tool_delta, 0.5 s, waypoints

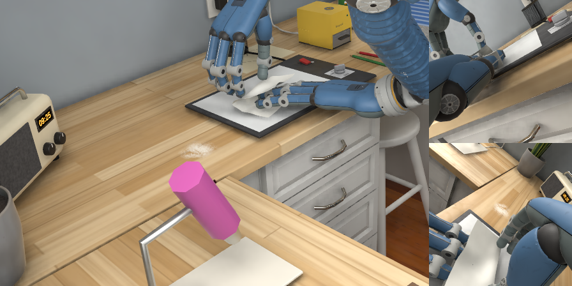R 24 540 1304, 0 100 0, -64 0 -77, 80, tips 26 22 198, 37 128 199, 7 128 199, -22 128 194. L 179 681 1226, -36 90 23, 75 43 -50, 45, tips 93 -165 119, 47 -228 154, 8 -244 162, -31 -231 155. Camera 1368, -5 47 88, 99 11 0

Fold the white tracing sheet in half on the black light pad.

R500500500500500500499t500500500i500500500m500500500r500500500 L499506496495499500496t499500500i501503504m500504506r500500500
